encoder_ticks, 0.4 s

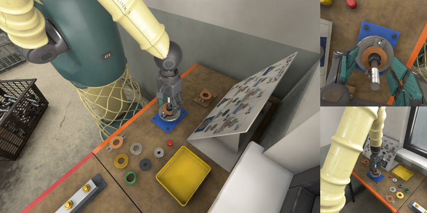R joints 146 -3 28 117 -24 -34 -46, 602 23 99, 0 0 -100, -100 -3 0, 69. Torso joints 608. Base. Camera 874 -261 588, -47 40 -79, 71 70 -7
3712,2017,2372,3377,1772,1659,1527,69,608,0,0,2048

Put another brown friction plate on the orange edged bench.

3702,2010,2366,3380,1768,1675,1530,69,608,0,0,2048
